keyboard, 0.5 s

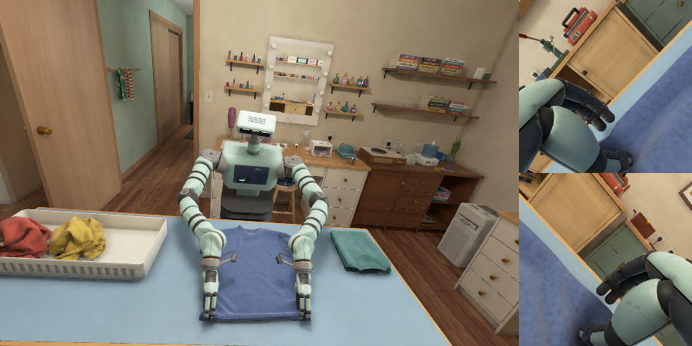R -72 693 484, 2 94 -34, 7 -34 -94, 34, tips 13 17 104, 18 63 105, 3 63 105. L 212 693 505, 3 94 -34, -7 34 94, 34, tips 13 -17 104, 18 -63 105, 4 -63 105. Base. Camera 1514, 5 41 91, 99 -11 0

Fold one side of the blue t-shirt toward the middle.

R> a1 r39 w9 z9 thumb 0 -5 0 index 0 3 0 middle 0 3 0 L> r38 w7 z10 thumb 0 3 1 index 0 -3 1 middle 0 -3 0
